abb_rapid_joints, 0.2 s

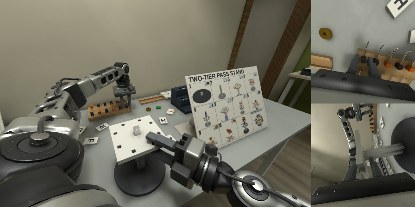R joints 72 8 -93 108 -34 4 14, 246 245 911, -25 97 0, 1 0 -100, 36. L joints 65 77 -55 57 80 -95 -129, 387 638 802, 0 0 -100, -96 28 0, 26. Torso joints 256. Base. Head 48 29. Camera 101 68 1156, 58 65 -49, 74 -67 0
T_ROB_R: MoveAbsJ [71.6,7.9,-92.8,108.1,-33.5,3.9,14.3], vmax, fine, tool0;
T_ROB_R: g_MoveTo 35.9;
T_ROB_L: MoveAbsJ [64.8,77.4,-55.2,56.9,79.9,-95.3,-129.2], vmax, fine, tool0;
T_ROB_L: g_MoveTo 25.9;
Set_torso [256.4];
Set_base [0.0,0.0,0.0];
Set_head [48.1,29.1];

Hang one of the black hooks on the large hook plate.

T_ROB_L: g_MoveTo 0.0;
Set_base [0.0,-0.1,0.0];
